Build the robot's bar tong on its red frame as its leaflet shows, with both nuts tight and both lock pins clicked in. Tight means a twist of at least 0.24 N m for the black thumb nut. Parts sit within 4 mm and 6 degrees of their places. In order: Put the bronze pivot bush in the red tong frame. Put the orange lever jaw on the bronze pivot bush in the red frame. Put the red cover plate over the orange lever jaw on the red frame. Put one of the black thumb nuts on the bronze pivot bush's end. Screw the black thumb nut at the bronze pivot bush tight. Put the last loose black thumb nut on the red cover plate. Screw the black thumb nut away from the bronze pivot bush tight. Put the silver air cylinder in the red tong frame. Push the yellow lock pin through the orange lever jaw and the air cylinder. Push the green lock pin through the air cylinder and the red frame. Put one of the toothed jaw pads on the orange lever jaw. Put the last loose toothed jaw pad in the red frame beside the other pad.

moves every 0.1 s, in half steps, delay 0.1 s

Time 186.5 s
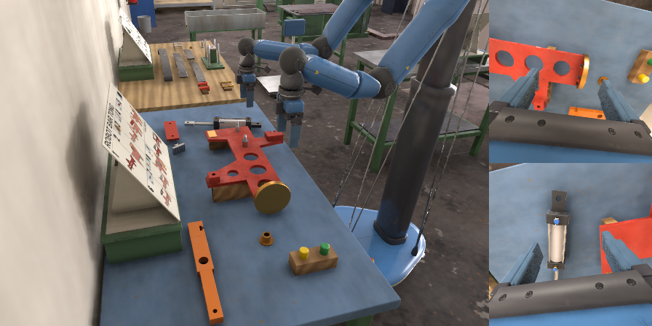C531 R501648619500600500525500403094e579595635 L531626495500600500526500403094e602591521

hold
B501502502
B504506506
B508512512
B512519518
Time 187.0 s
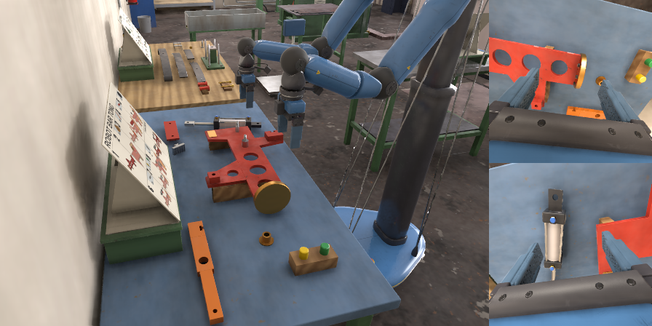C531 R500648614500600500527500404094e577595630 L532625491500600499528499404094e603591517

L499504491 B516525524
R499500491 B520530530
B522535534
B524539538
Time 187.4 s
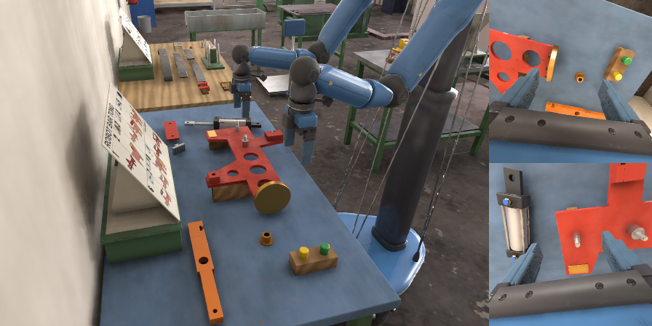C531 R494649584500600500536500407094e570595608 L537626464500600500536500407094e606591497

B526542541
B528544544
B528546545
B529547547
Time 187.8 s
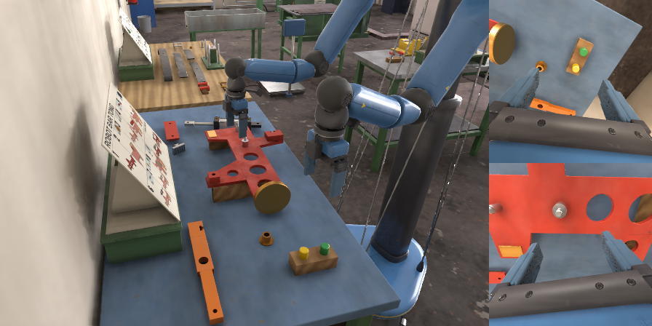C531 R491649539500600500548500412094e563595574 L550626427500600500548500412094e613591469

B529548547
B529547545
B528545543
B526542542
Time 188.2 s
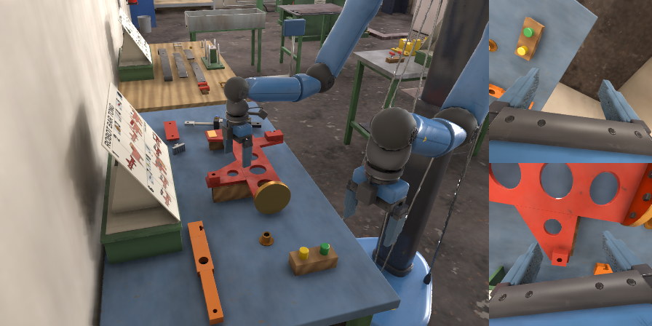C531 R495649492500600500560500420094e561595536 L569626389500600500560500420094e625591440

B524538539
B522534534
B519530529
B516525524
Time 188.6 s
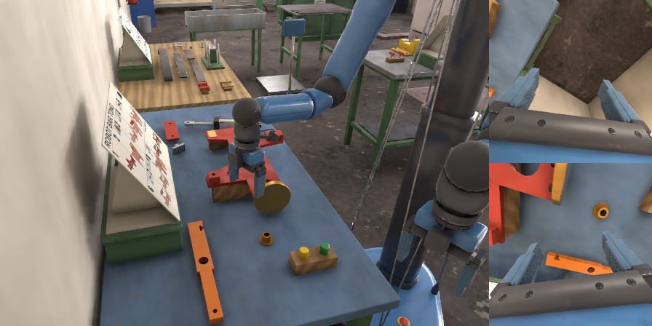C531 R502649457500600500568500427094e563595508 L587626362500600500568500427094e637591419

B512519519
B508513513
B505506507
hold
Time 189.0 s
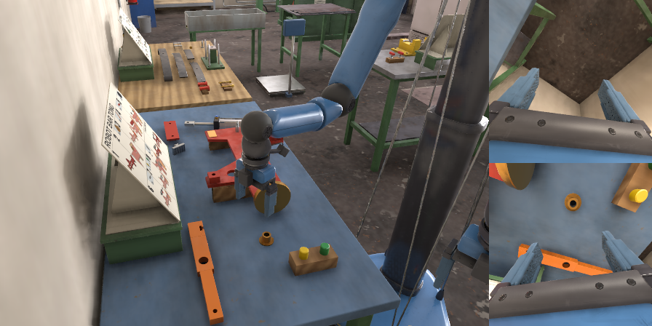C531 R506648443500600500571501430094e565595497 L595626352500600500572500430094e643591412

hold
hold
hold
hold
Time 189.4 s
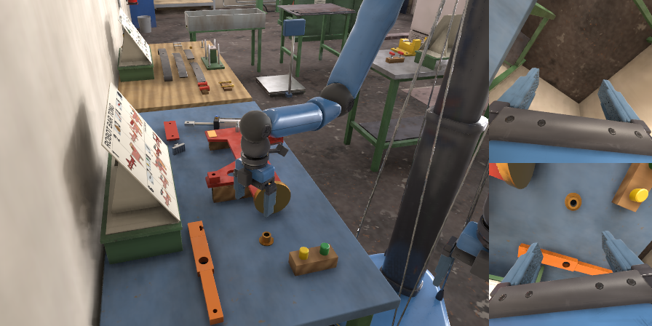C531 R505648444500600500571500430094e564595497 L594625353500600500572500430094e643591412

hold
hold
hold
hold
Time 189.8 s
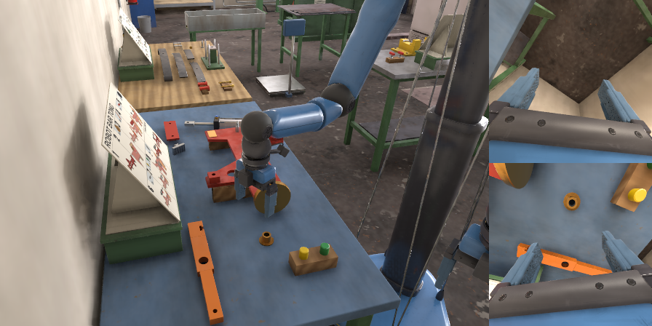C531 R506648443500600500571500430094e565595497 L595626353500600500572500430094e643591412

R506516505500500500460
R516534509500502500460
R526558516500502500460
R531574520
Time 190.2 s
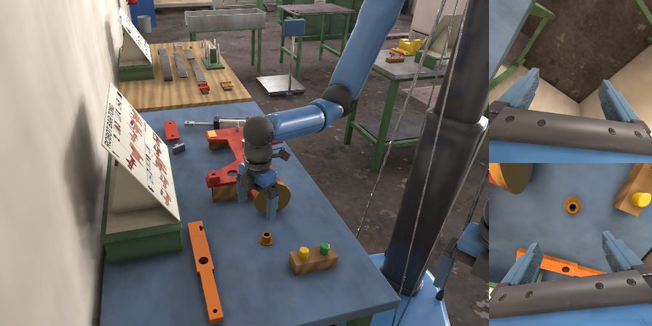C531 R509656446500600500571500429094e567598500 L594626353500600500572500430094e643591412

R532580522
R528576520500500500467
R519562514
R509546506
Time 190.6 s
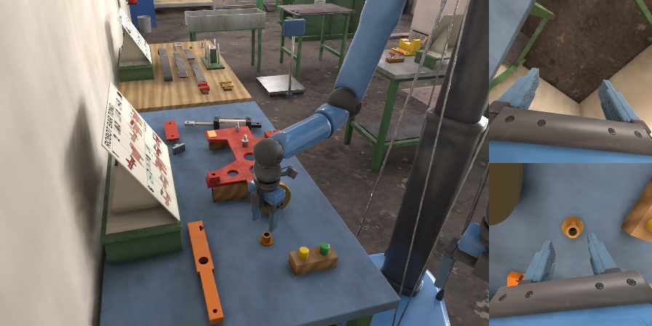C531 R515673450500600500571500429048e572600503 L595626353500600500572500430094e643591412

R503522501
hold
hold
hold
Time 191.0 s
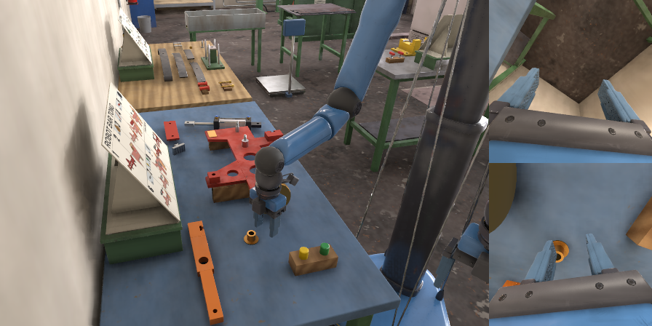C531 R515676450500600500571500429048e572600503 L594626353500600500572500430094e643591412

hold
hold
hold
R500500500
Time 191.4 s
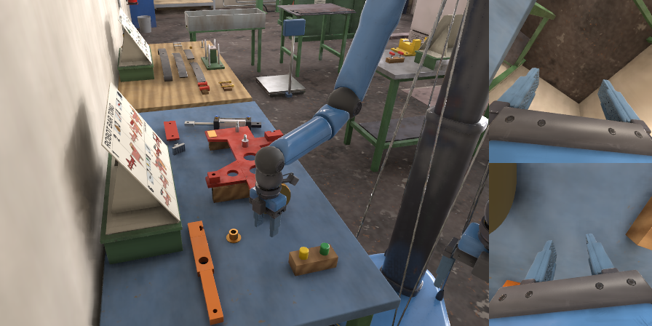C531 R515676450500600500571500429048e572600503 L594626353500600500572500430094e643591412

R498500501
R484496501498504501500
R463492503496512505500
R438488506495520506500
R421486508493524507500
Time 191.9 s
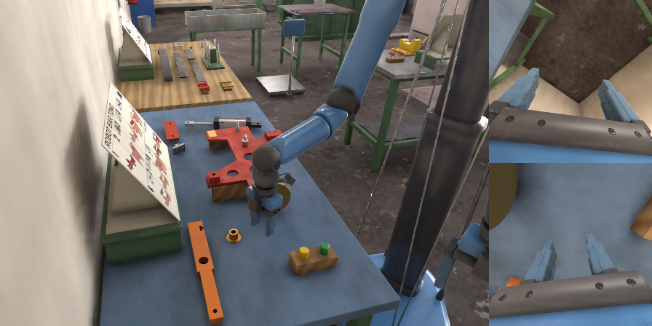C531 R509675450498600498566500425048e568599502 L595626353500600500572500430094e643591412

R416488508494526509500
R425496510494526509500
R450506505496516505500
R478516503
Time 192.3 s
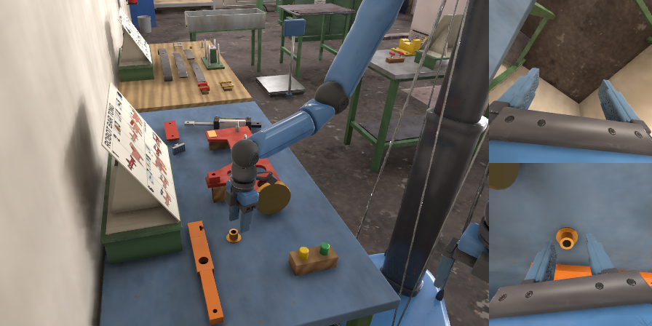C531 R492673452492599495551500414048e559594500 L594626353500600500572500430094e643591412

R494512502499500503500
hold
hold
hold
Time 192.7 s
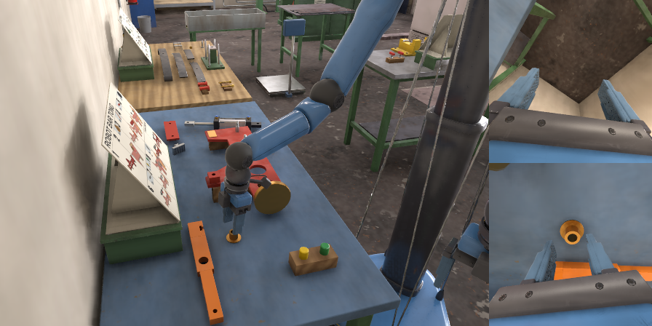C531 R490675452490599494550500414048e558593500 L595626353500600500572500430094e643591412

R503518498
R505534497
R503538498
R502534499500500500460
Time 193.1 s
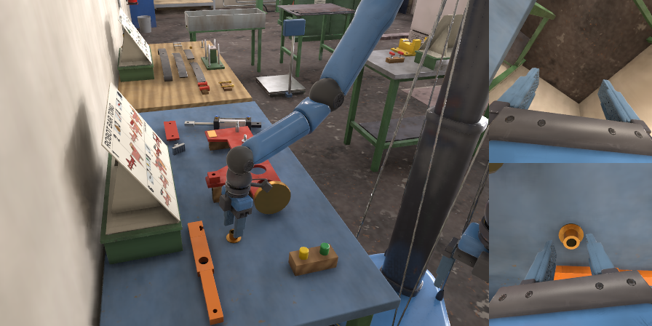C531 R491680452491599495550500414048e556591498 L595626353500600500572500430094e643591412

R500522500500500500460
R499508498500500500460
hold
hold
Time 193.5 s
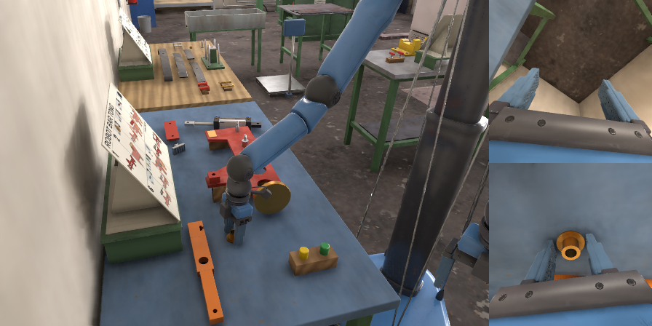C531 R491685451491599495550500414043e554589496 L594626353500600500572500430094e643591412

R501500502500500500464
hold
hold
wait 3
R504482499
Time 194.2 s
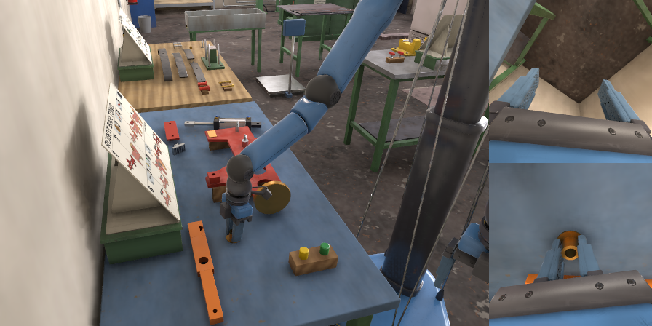C531 R491685451491599495550500414025e554589496 L595626353500600500572500430094e643591412

R513462501
R536452502
R560450503
R579446502
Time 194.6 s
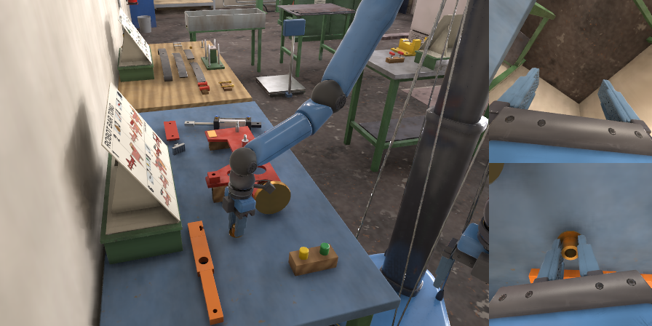C531 R496677452491599495550500414025e566598503 L594626353500600500572500430094e643591412

R592444503
R598442506
R600440505
R594442504
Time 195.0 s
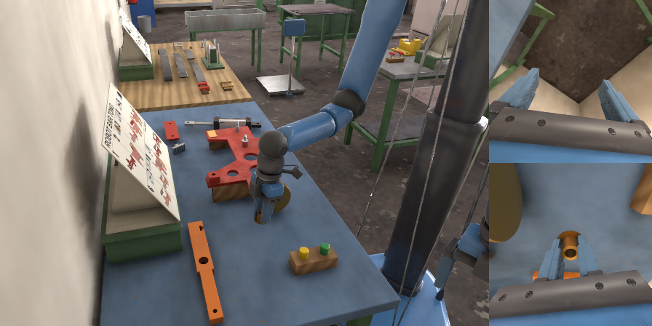C531 R517664453490599494550500414025e582606512 L595626353500600500572500430094e643591412

R588444505
R574454505
R555466506
R531480503
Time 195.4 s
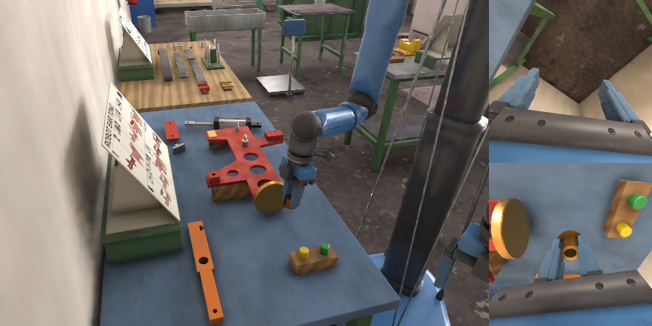C531 R535653454490599494550500414025e591608519 L595626353500600500572500430094e643591412

R513492501
R502498499
hold
hold
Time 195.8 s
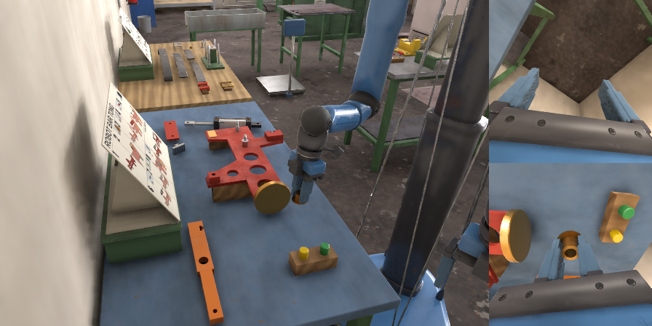C531 R537651454491599495550500414025e592608519 L594626353500600500572500430094e643591412

hold
hold
R502498499
hold
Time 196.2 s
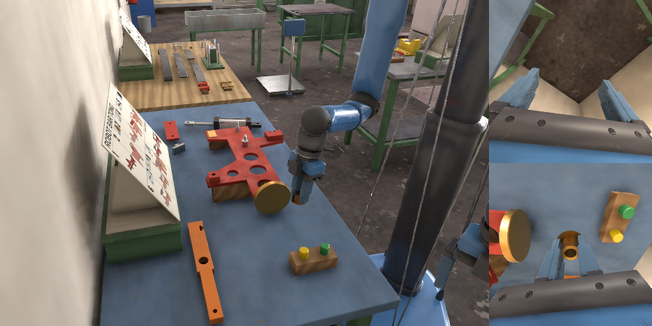C531 R537651454491599495550500414025e592608519 L595626353500600500572500430094e643591412

hold
hold
B501499497
B504496489
B507492478
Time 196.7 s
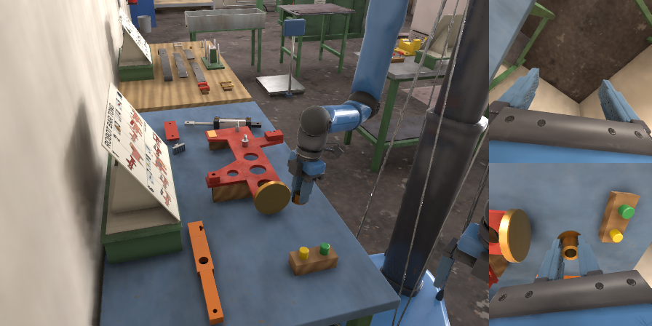C531 R537651455491599495550500413025e591608520 L593626353500600500571500430094e640591412

B509488467
B512484458
B515481450
B517478442
